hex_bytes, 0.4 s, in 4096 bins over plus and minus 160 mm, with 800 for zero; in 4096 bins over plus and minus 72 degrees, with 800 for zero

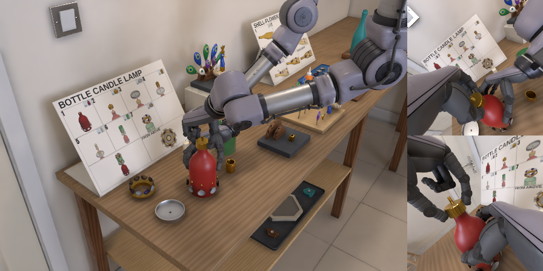R -4 652 859, -15 51 -85, -99 -1 17, 73, tips 15 5 125, 25 93 126, 5 94 125, -15 91 122, -37 90 109. L -6 568 856, 1 100 1, 76 0 -65, 32, tips 15 -22 124, 22 -69 125, 5 -69 126, -11 -40 66, -27 -38 59. Base. Camera 742, 0 54 84, 100 1 0

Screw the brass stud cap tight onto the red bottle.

8008008008008008006478008008008007F48018008007F48008008008008008008008008007F87FB892DB480E7587D37F286F7EA8008617E47FF8017C98018007CC800800800
